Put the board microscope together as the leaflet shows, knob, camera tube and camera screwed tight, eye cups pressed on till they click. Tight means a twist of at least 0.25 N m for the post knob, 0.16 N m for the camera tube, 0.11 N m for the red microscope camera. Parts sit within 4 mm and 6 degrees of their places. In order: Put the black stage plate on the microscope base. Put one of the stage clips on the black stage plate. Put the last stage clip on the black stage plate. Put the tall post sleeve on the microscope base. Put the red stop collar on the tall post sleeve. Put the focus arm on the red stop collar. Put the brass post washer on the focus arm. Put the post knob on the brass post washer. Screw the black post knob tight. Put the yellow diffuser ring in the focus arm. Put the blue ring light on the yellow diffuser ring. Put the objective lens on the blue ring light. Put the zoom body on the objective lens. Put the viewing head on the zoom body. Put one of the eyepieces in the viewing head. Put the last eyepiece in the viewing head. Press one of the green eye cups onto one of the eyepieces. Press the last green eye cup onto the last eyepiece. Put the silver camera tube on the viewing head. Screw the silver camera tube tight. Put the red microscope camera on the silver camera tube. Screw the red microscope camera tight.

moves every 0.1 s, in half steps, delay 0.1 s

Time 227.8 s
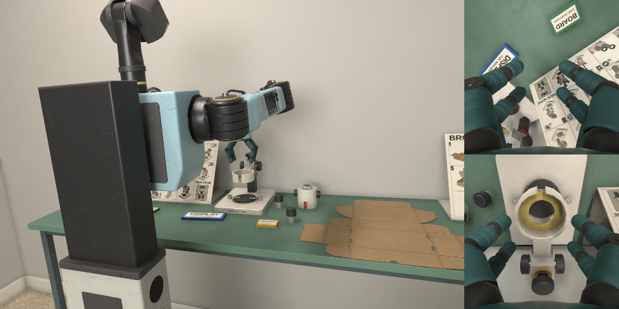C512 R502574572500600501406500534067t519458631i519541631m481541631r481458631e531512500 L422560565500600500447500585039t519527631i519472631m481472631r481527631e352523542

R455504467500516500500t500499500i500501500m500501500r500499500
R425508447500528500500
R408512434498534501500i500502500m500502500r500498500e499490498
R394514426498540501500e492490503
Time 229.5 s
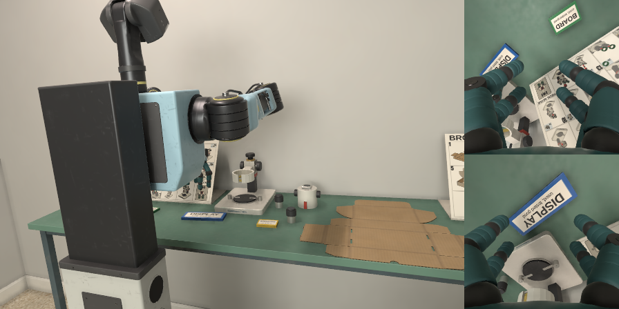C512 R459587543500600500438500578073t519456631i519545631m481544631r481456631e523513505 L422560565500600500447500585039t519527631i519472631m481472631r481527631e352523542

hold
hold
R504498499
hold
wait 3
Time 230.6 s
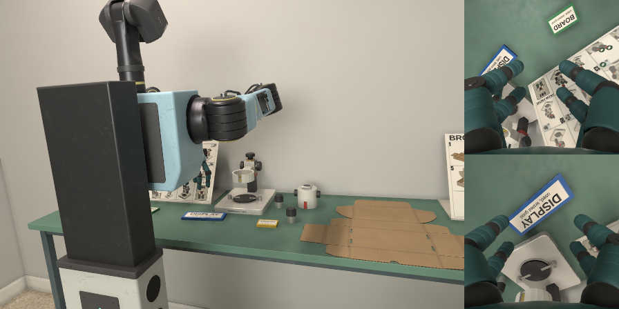C512 R457587544500600501438499578073t519456631i519544631m481544631r481456631e521513506 L420559566499600500447499585039t519527631i519472631m481472631r481527631e349523543

B507542500
B508549500
B509555499
B509559499
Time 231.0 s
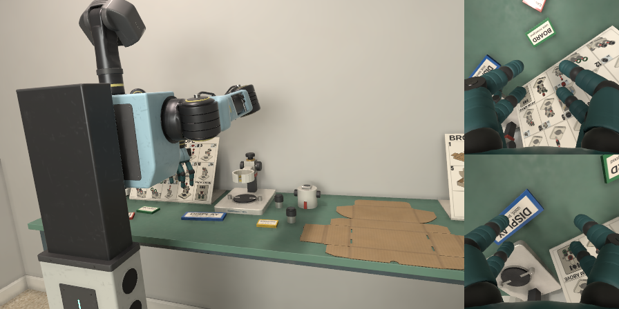C512 R439587554500600500438500579073t519456631i519545631m481544631r481456631e505513514 L402560576500600500447500585039t519527631i519472631m481472631r481527631e334523551

B510561499
B510561499
B510559499
B509555499
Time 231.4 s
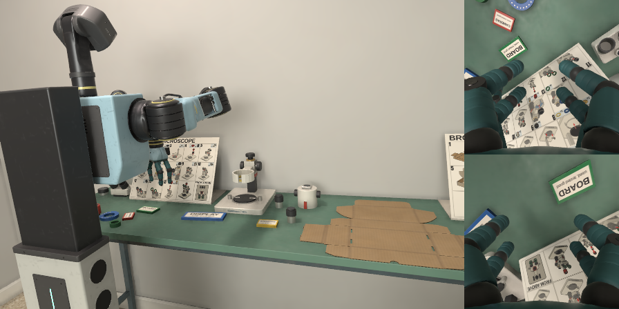C512 R416587567500600500438500579073t519456631i519545631m481544631r481456631e482513526 L379560589500600500447500585039t519527631i519472631m481472631r481527631e311523564

B508550500
B507544500
B506536499
B504527499
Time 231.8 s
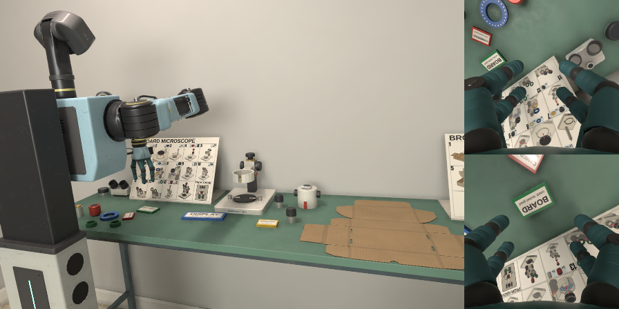C512 R397587577500600500439500579073t519456631i519545631m481544631r481456631e463513537 L360560599500600500447500585039t519527631i519472631m481472631r481527631e292523575

B502517500
hold
hold
hold
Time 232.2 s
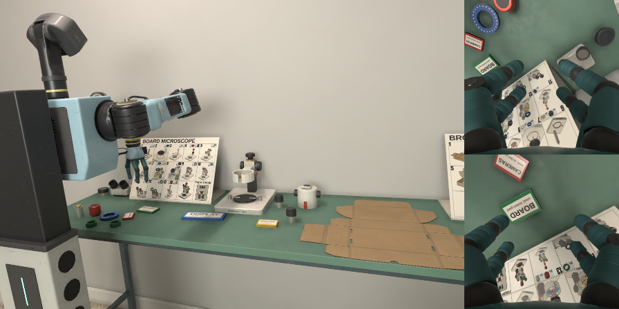C512 R392587579500600500439500579073t519456631i519545631m481544631r481456631e456513540 L355560601500600500447500585039t519527631i519472631m481472631r481527631e285523579

hold
hold
hold
hold
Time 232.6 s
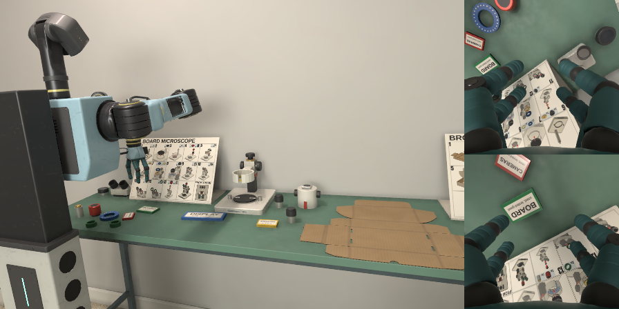C512 R392587579500600500439500579073t519456631i519544631m481544631r481456631e456513540 L355560601500600500447500585039t519527631i519472631m481472631r481527631e285523579

hold
hold
R482506485500506500500t500499500r500499500 L489512512500506500500t500501500m500499500r500501500
R460514472500514500500i500501500m500501500r500498500 L475528530500514500500t500503500i500498500m500498500r500503500
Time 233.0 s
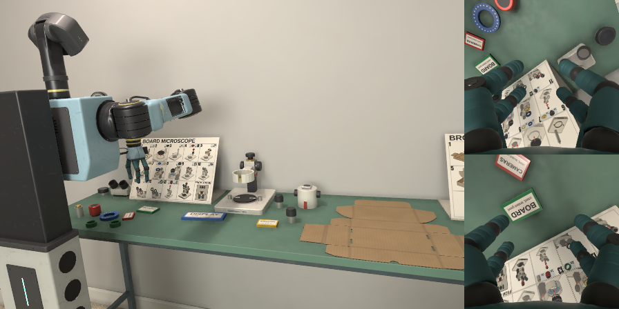C512 R392587579500600500439500579073t519456631i519545631m481544631r481456631e456513540 L355560601500600500447500585039t519527631i519472631m481472631r481527631e285523579

R435522453500524500500 L459548552500522500500
R418528442500532500500t500498500i500502500m500502500r500498500 L448558565500528500500t500504500i500496500m500496500r500504500
R409532434501536502500 L443566573502530499500
R409534432501536502500i500502500m500502500e435518521 L442568576502532499500t500504500i500496500m500496500r500504500
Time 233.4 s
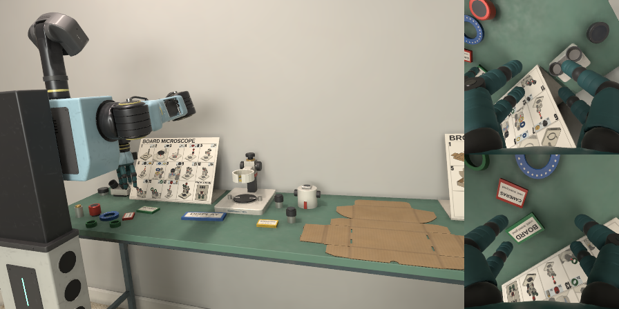C512 R381592571501600500452500588075t519454631i519545631m481545631r481454631e450515543 L348568611500600499460501591044t519530631i519470631m481470631r481530631e281525577

R416540436499532503500r500499500e434520517 L440570578503532501500
R428548445499528503500 L440570578503532501500t500504500i500496500m500496500r500504500
R453554463501518502500 L440572578503532501500
R476548481 L442570577503532501500t500503500i500496500m500496500r500504500
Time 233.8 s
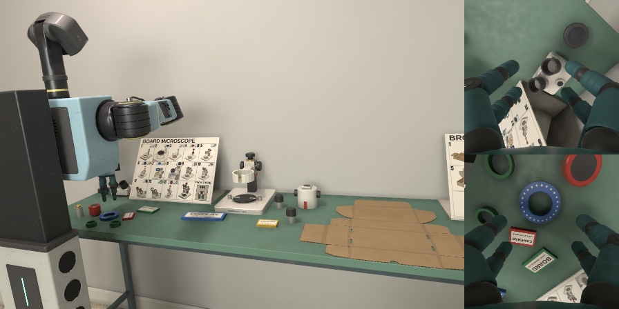C512 R366599561500600500470500595077t519454631i519547631m481547631r481454631e438519546 L337581625500600499478501598052t519534631i519466631m481466631r481534631e280528575

R493534492 L446574570504530501500
L455578558504524501500
L471572538504516501500
L483558519
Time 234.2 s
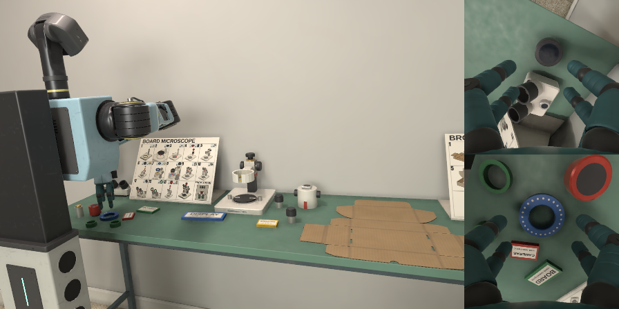C512 R364605560500600500472500596077t519454631i519547631m481547631r481453631e435523547 L329593637500600499494501600057t519536631i519464631m481464631r481536631e282532576

L496534506
L500516500502502499500
hold
hold
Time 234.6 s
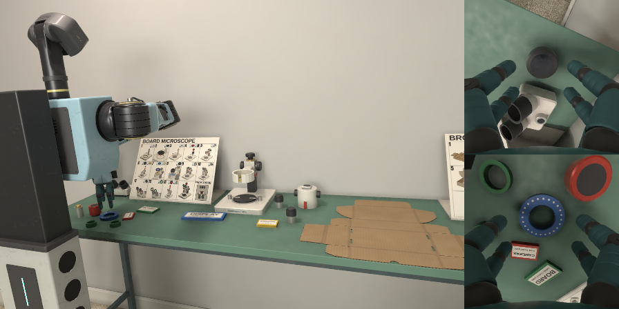C512 R364605560500600500471499596077t519454631i519547631m481547631r481453631e435523547 L326601639500600500498500600057t519537631i519463631m481463631r481537631e284535577

hold
hold
hold
L503496497
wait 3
R501518497500502500500
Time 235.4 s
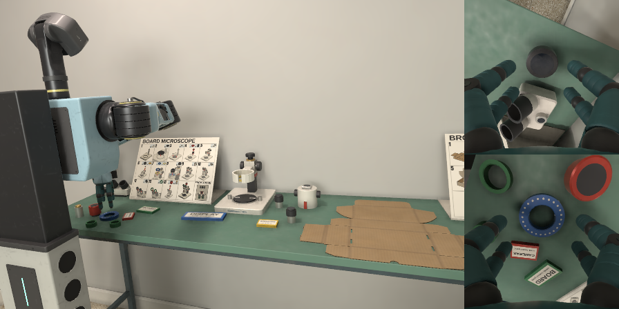C512 R364605560500600500471500596077t519454631i519547631m481547631r481453631e435523547 L327601639500600500498500600057t519537631i519463631m481463631r481537631e284535577

R501538497
R501554497
R501558497
R501550497500500500500
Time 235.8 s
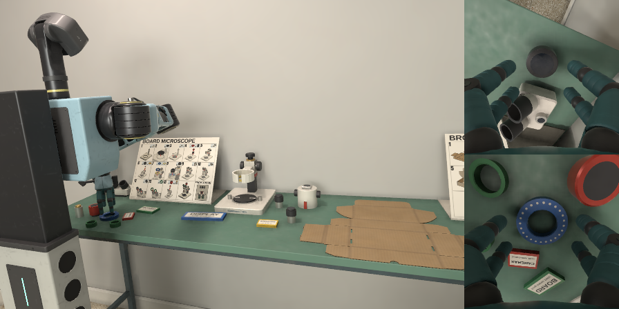C512 R364612560500600500472500596077t519454631i519547631m481547631r481453631e433526546 L327601639500600500498500600057t519537631i519463631m481463631r481537631e284535577

R501540497
R501524497e489512500
R501510497500500500500e494502500
hold
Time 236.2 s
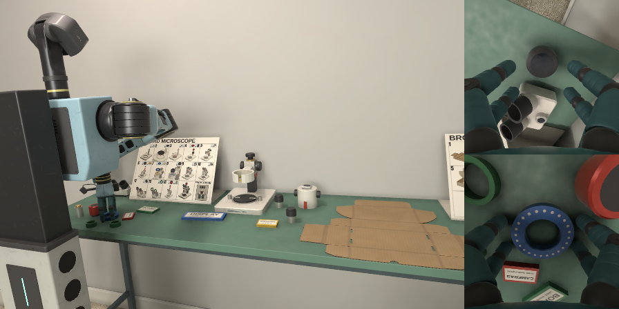C512 R364619560500600500472500596077t519454631i519547631m481547631r481453631e432530546 L327601639500600500498500600057t519537631i519463631m481463631r481537631e284535577

hold
hold
Rt500506500i500495500m500495500r500505500
hold
Rt500506500i500495500m500495500r500505500
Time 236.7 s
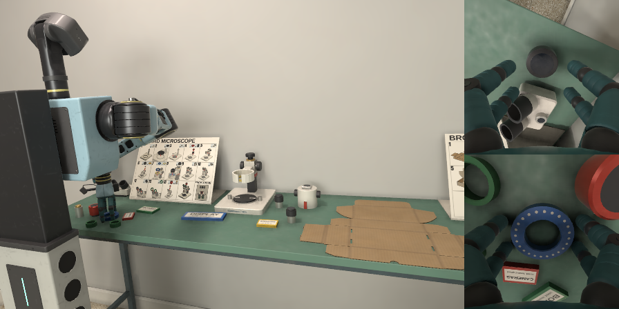C512 R364619560500600500472500596073t519456631i519545631m481545631r481455631e431530546 L327601639500600500498500600057t519537631i519463631m481463631r481537631e284535577

Rt500506500i500495500m500495500r500505500
Rt500506500i500495500m500495500r500505500
Rt500505500i500495500m500495500r500505500
Rt500500501i500495500m500499500r500505500
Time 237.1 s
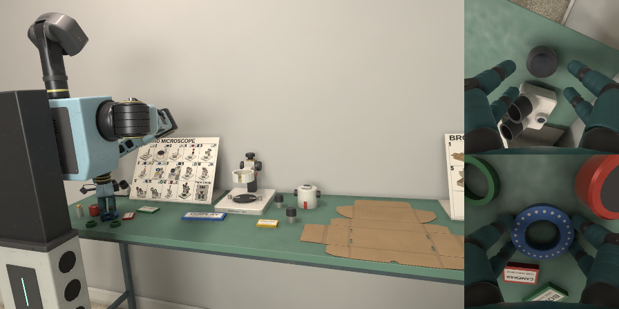C512 R364619560500600500472500596062t519462631i519540631m481541631r481461631e431530546 L327601639500600500498500600057t519537631i519463631m481463631r481537631e284535577

Ri500501500r500505500
Rt500505500i500494500m500493500r500506500
Rt500510499i500488499m500486499r500512499
Rt500513498i500481498m500480498r500517498
Rr500517497
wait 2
R501492497
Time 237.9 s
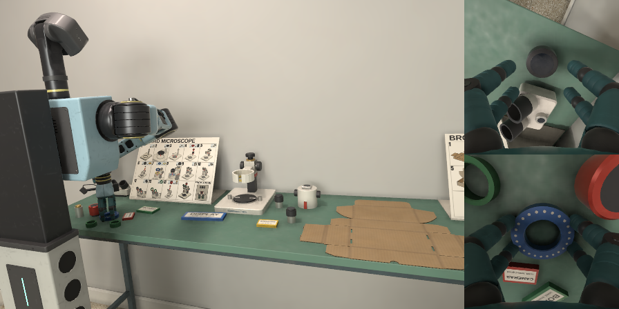C512 R364619560500600500472500596058t519464631i519538631m481539631r481463631e431530546 L327601639500600500498500600057t519537631i519463631m481463631r481537631e284535577

R501482497
R502468499
R501456497
R501452497
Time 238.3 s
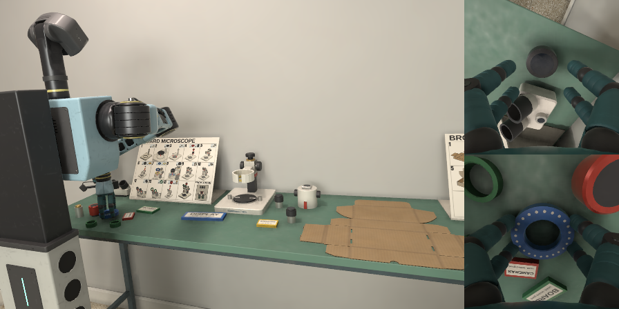C512 R364615560500600500472500596058t519464631i519538631m481539631r481463631e432529546 L327601639500600500498500600057t519537631i519463631m481463631r481537631e284535577

R501454497
R501466497
R501480497
hold
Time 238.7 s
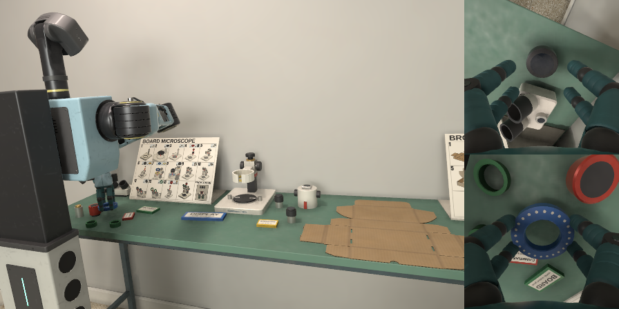C512 R364608560500600500472500596058t519464631i519538631m481539631r481463631e434525546 L327601639500600500498500600057t519537631i519463631m481463631r481537631e284535577

hold
hold
R525492500500498500500
R552484503500496500500e547478494
R582476505500494500500 Le503494503
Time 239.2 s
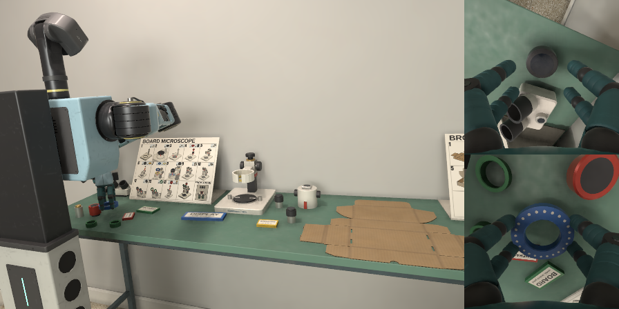C512 R366607560500600500472500596058t519464631i519538631m481539631r481463631e435524546 L327601639500600500498500600057t519537631i519463631m481463631r481537631e284535577

R602472507500492500500
R612470505500490500500
R615468506500490500500
R615468506499490498500
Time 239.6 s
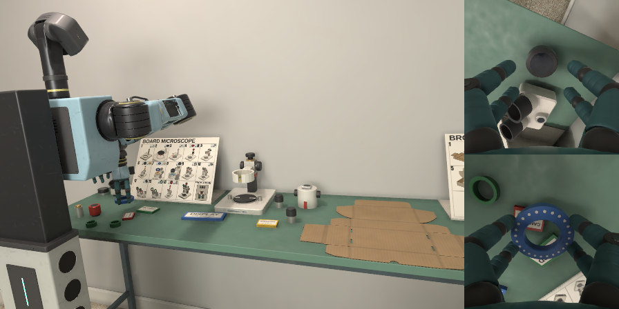C512 R384602561499600500467500594058t519464631i519538631m481539631r481463631e450518543 L327601640500600500498500600057t519537631i519463631m481463631r481537631e284534577

R615468506499490498500
R617468508499490498500
R617468508499490498500e581472436
R617468508499490498500e571476435
